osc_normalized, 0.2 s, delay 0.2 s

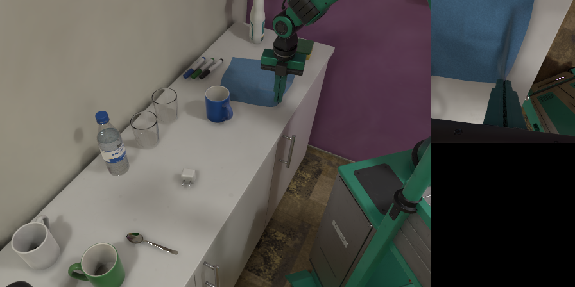R 675 246 42, 0 0 -100, -53 -85 0, 2. Camera -187 681 850, 66 -16 -74, -26 -96 -2

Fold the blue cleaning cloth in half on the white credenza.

[0.089, 0.139, 0.107, 0.019, 0.006, 0.000, 1.00]
